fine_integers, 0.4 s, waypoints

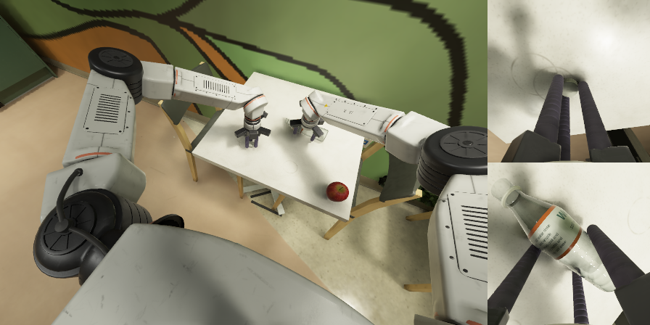R 771 26 753, 38 -3 -93, 92 -6 38, 82. L 599 230 740, 0 0 -100, 0 -100 0, 30. Camera 118 32 1422, 47 23 -85, 44 -90 0
77056,2565,75290,20669,19365,3817,8223,59895,23039,74003,31401,-61,10,2961

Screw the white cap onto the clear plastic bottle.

76209,3059,80479,22565,16624,8175,8000,59915,22993,80360,31058,4938,-2,0
